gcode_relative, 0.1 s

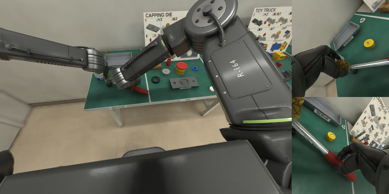R 496 18 35, 0 0 -100, 92 -40 0, 19, tips 13 21 104, 20 54 105, 5 54 105, -9 36 47, -18 35 43. L 549 156 95, 5 13 -99, -100 -6 -6, 19, tips 14 -17 105, 13 -60 105, 5 -38 53, -8 -36 47, -18 -35 43. Base. Camera 122 -7 489, 54 -7 -84, -13 -99 0

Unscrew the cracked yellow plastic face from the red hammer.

T1 G91 G1 X0.3 Y-0.4 Z-0.1 A0.0 B0.0 C0.0 S4.8
T2 G91 G1 X0.2 Y-0.6 Z0.0 A0.1 B-0.1 C0.8 S3.6
T2 M100 (thumb) -0.5 1.9 -0.1
T2 M100 (index) -0.6 -2.1 0.4
